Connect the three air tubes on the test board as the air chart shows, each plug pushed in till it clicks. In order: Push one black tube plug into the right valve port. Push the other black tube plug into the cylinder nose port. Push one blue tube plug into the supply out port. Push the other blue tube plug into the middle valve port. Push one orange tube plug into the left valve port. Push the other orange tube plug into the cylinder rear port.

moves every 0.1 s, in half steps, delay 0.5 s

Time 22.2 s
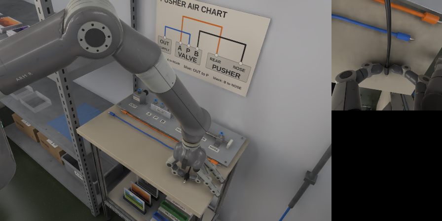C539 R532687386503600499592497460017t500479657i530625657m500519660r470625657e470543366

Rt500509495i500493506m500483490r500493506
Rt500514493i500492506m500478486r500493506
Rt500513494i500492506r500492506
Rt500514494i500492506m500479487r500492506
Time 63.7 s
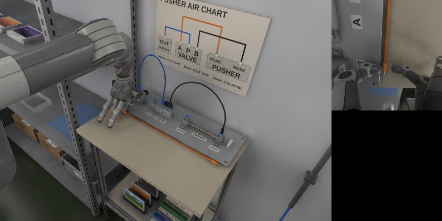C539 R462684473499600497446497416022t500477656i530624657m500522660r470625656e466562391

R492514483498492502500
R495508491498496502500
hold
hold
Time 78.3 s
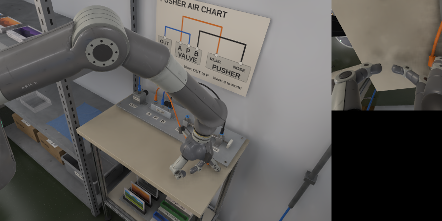C539 R531681385485599491585517550023t500476658i530624657m500522660r470623659e473548364

R466498485i500504496
R473488488i500504496
R485478494i500503497
R502466502500502498500
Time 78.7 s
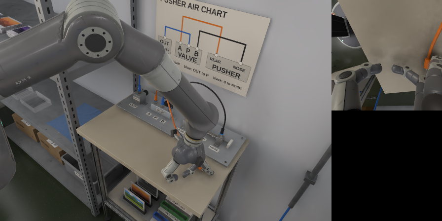C539 R523681381486599491585517550023t500476658i530620661m500522660r470623659e470541362

R520462513503504496500
R545472527505508491500
R561490537509514483500
R570502545509516479500
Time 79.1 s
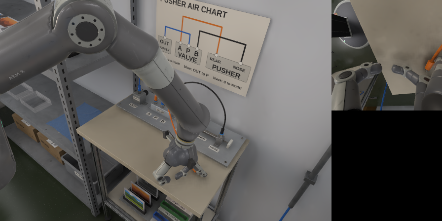C539 R518680378486599491585517550023t500476658i530623658m500522660r470623659e468537361

R570504547509516479500
R555502536509514481500
R537502524506510487500
R521500511503504492500
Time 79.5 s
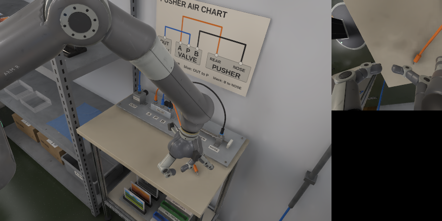C539 R526673384493600496589508544023t500476658i530625657m500522660r470623659e466534361

R505500505503500496500
hold
hold
R501510506
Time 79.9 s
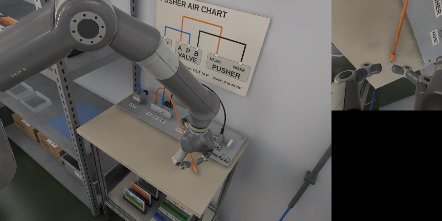C539 R539674392505600501594495535023t500476658i530625657m500522660r470623659e468538364

R504524513
R506536517
R504542517
R503540510
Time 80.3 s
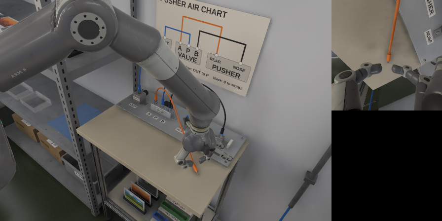C539 R539674392507600502594493535023t500476658i530625657m500522660r470623659e468538364

R501534504
R500524500
R500516500
hold
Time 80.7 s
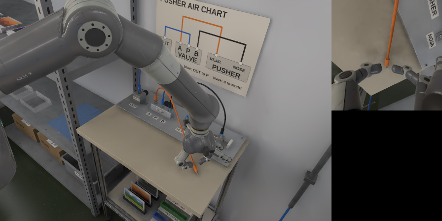C539 R540681396506600502594493535023t500476658i530625657m500522660r470623659e470544366

hold
Rt500499501
hold
Rt500503501m500496500r500502498
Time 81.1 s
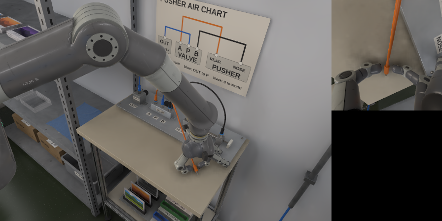C539 R541686396506600502594493535023t500476658i530625657m500522660r470623659e472547367

R500504500500504500500t500504501m500495500
Rm500495500
R500504500500502500500t500503501m500495500
R500504498t500503501m500495500
Rm500495500
Rt500498500m500499499
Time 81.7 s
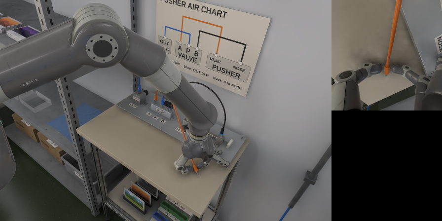C539 R540687396506600502594493534017t500479657i530625657m500519660r470622659e472548367

Rt500504497i500497503m500491494r500500499
Rt500509494i500493506m500482488r500497503
R500504500t500514492i500493506m500478485r500493505
Rt500513493i500492506m500479487r500491507
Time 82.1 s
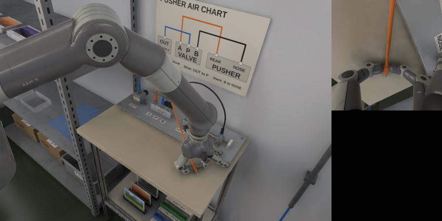C539 R540687396506600502594493533010t500482658i530625657m500515660r470622659e472548367

Rt500514493i500492506m500479488r500492506
Ri500492506r500492506
Ri500492506r500492506
Rm500478487r500492506
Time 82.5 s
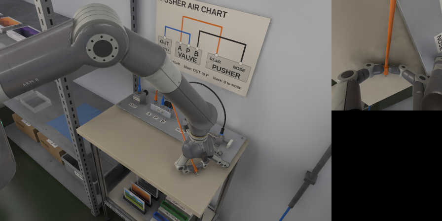C539 R541687396507600502594493533007t500482656i530621660m500512658r470621660e472548367

R496504499i500492506r500492505
R496498499r500494504
R494490499
R494474501500502502500i500492505m500478486r500493504
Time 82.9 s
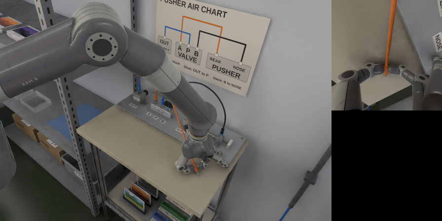C539 R541686396508600503594491533006t500483656i530618663m500512659r470615665e472547367

R495456505502506498500i500492505r500496502
R490444513509514493500i500492505r500497501e478448485
R483440522516522488500i500492505r500497502
R480440529523530483500i500493504r500496502
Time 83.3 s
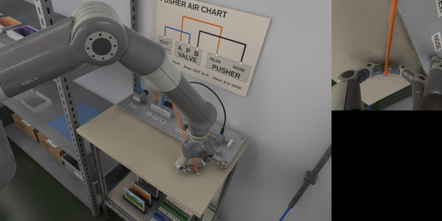C539 R541685396508600503594492533006t500483656i530614666m500512659r470607671e471546367

R476444537527534482500
R476450541529536480500
R479456545531536478500i500498501r500498501
R481460548531534478500
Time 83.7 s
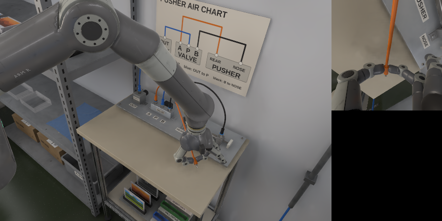C539 R539674399514599508596484522006t500483656i530603673m500512659r470602673e466535365

R483464550533532481500
R484470552535530481500
R488476555537530481500
R491480559539528481500
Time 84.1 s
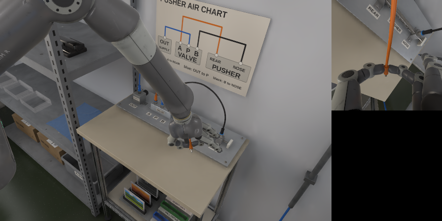C539 R534663408534591523594468490006t500483656i530599675m500512659r470598675e457522363

R493486562541524484500
R495490562545522484500
R498494566547520485500
R500500569546518487500e553572496
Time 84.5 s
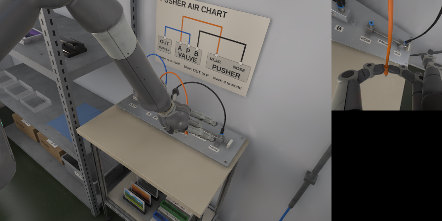C539 R531655420553577535582462458006t500483656i530598675m500512659r470597676e454518362

R502504571548516487500
R504508571548512487500
R509514564544510488500
R515522553534508491500
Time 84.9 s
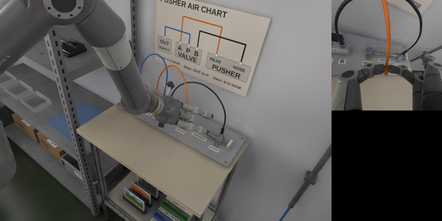C539 R530652434568557545568471433006t500483656i530598675m500512659r470597676e462527358

R518526543523504493500
R520528531513502494500
R521530519
R516524512
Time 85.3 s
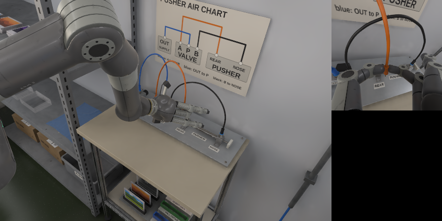C539 R531653448577537552560489420006t500483656i530598675m500512659r470597676e471541359

R511514510
hold
hold
hold
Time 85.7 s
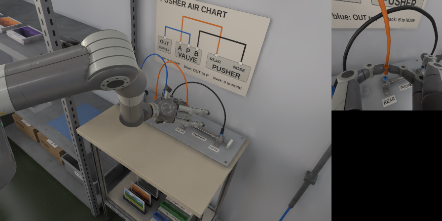C539 R535658456580525554556499417006t500483656i530598675m500512659r470597676e477558361

hold
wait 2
R502506500502500500500
R502512498
R502516498
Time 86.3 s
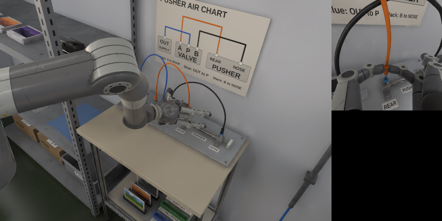C539 R537660458580525554556499417006t500483656i530598675m500512659r470597676e478562363

R502516500
R500516500
R500514500
R500510498
R498512498
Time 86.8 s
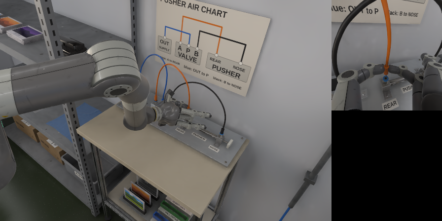C539 R538662458580525555556499417006t500483656i530598675m500512659r470597676e478564363

hold
R500512500
hold
hold
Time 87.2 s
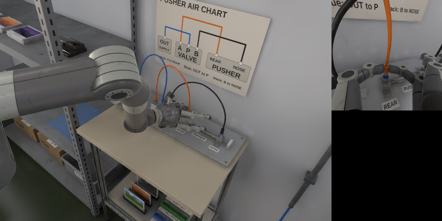C539 R538664458580524555556499417006t500483656i530598675m500512659r470597676e479567363

hold
hold
hold
hold
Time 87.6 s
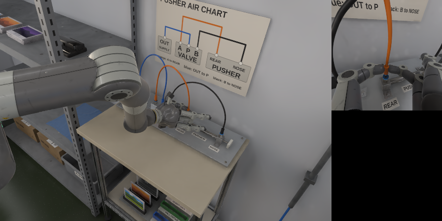C539 R538665458580524555556499417006t500483656i530598675m500512659r470597676e479567363

R500506498
R500502498
R498498498
R497498495
R496502497
R498508500
R500510500
R500508500
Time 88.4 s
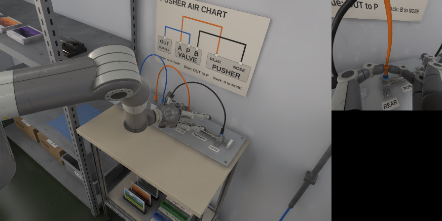C539 R538664458580525555556500417006t500483656i530598675m500512659r470597676e478566363

hold
R500506498
hold
hold
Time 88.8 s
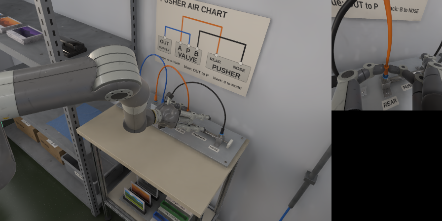C539 R537665457580525555556500417006t500483656i530598675m500512659r470597676e479567363

hold
R500516500
R500526500
R500526498
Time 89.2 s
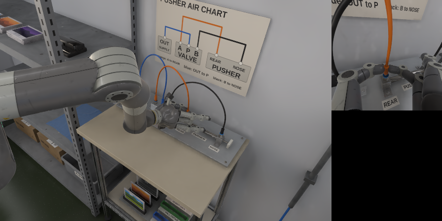C539 R537666457580525555556500417006t500483656i530598675m500512659r470597676e479568363

R498528498
R498524498
R498518498
R498512498
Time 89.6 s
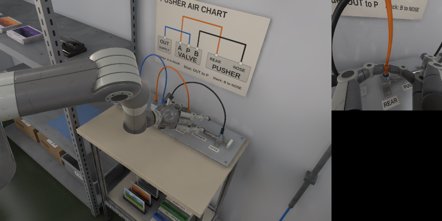C539 R537666457580525555556500417006t500483656i530598675m500512659r470597676e479568363

R498506498
R498500498
R498498498
R498496498
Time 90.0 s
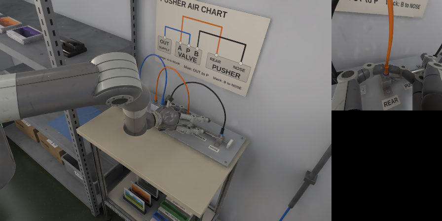C539 R537668457580524555556499417006t500483656i530598675m500512659r470597676e479570364

hold
hold
R498498498t500507496m500488493
R498500498t500499500m500499500
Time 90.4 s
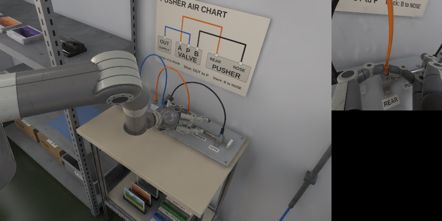C539 R537668457580525554556500417006t500483656i530598675m500512659r470597676e479569363

Rt500498500m500501500
Rt500497500m500502500
R500500500t500497499m500503499
Rt500494500i500508496m500507499r500508496
Ri500516491m500507500r500516491
Rt500498501i500515490m500505501r500520487
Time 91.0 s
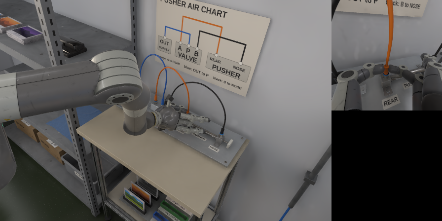C539 R537668457580525554556500417009t500482657i530598675m500513660r470597676e479569363

Rt500498501i500511492m500504501r500516488
R495498495t500489502i500510492m500511500r500512490
R485494490t500489500i500510492m500511500
R472488482t500491500i500508493r500505496
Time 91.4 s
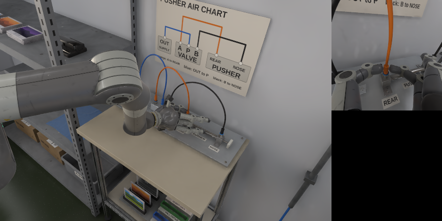C539 R537668457580525554556500417018t500477657i530602673m500518659r470601674e479569363

R461482474498500502500t500496500
R457470465495500507500e490440482
R453458459490500515500e484416473
R456444457487500520500e474398460
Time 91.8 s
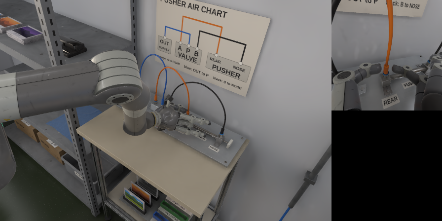C539 R536668456580525554556499417033t500471658i530618662m500527660r470621660e479569362

R460436458484500524500e457378465
R461438460482500526500e443372477
R465444465482500524500e435382486
R475458474487500518500
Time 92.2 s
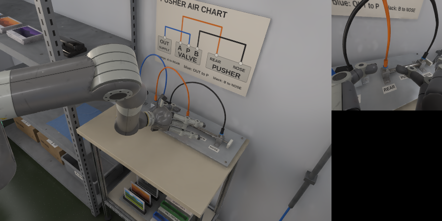C539 R529664451579528554556499417044t500465658i530624657m500533660r470625657e478562359

R486474484492500511500
R493488493495500505500
hold
R500498500500500502500
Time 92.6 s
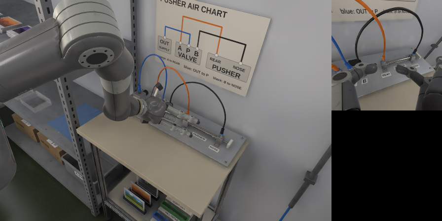C539 R518650440572549549557499418045t500465658i530624657m500533660r470625657e466531351

hold
hold
hold
hold
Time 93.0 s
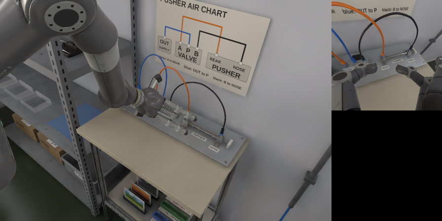C539 R515645437569556546557499418045t500465658i530624657m500533660r470625657e461524351

hold
R500500500
hold
hold
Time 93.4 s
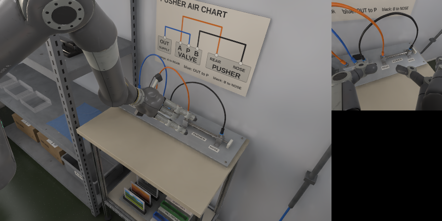C539 R515645437568557546557500418045t500465658i530624657m500533660r470625657e461524350

hold
hold
hold
hold
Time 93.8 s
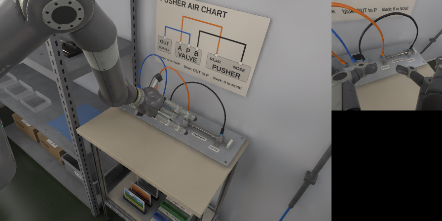C539 R515645437568557546557499418045t500465658i530624657m500533660r470625657e461524350

hold
hold
hold
hold
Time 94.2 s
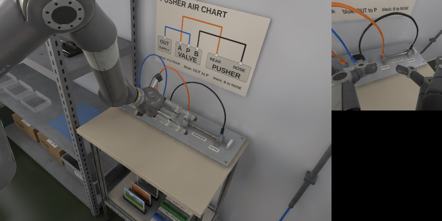C539 R515645437568557546557499418045t500465658i530624657m500533660r470625657e461524351

done
